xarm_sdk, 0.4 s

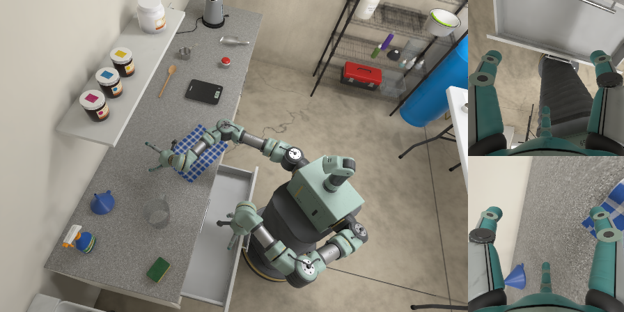R 591 -636 1007, 32 -75 -58, -22 53 -82, 142, tips 0 -81 147, 70 41 147, -70 41 147. L 448 -66 1080, 0 0 -100, 0 -100 0, 142, tips 0 82 147, 71 -41 147, -71 -41 147. Camera 765 154 2348, -34 -38 -86, -84 53 10
right.set_servo_cartesian([591.0, -635.8, 1007.1, -125.2, 0.0, -157.1])
right.set_gripper_position(850)
right.move_thumb(0.0, -81.3, 146.7)
right.move_index(70.4, 40.6, 146.9)
right.move_middle(-70.3, 40.6, 146.8)
left.set_servo_cartesian([448.1, -66.3, 1079.7, -179.9, 0.1, 0.1])
left.set_gripper_position(850)
left.move_thumb(0.0, 82.0, 146.6)
left.move_index(71.1, -41.1, 146.5)
left.move_middle(-71.1, -41.0, 146.5)

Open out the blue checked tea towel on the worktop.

right.set_servo_cartesian([568.9, -634.3, 987.3, -127.2, 0.6, -165.1])
right.set_gripper_position(678)
right.move_thumb(0.0, -65.3, 146.0)
right.move_index(53.9, 31.3, 146.3)
right.move_middle(-53.7, 31.2, 146.1)
left.set_servo_cartesian([448.2, -66.3, 1079.6, -179.9, 0.1, 0.0])
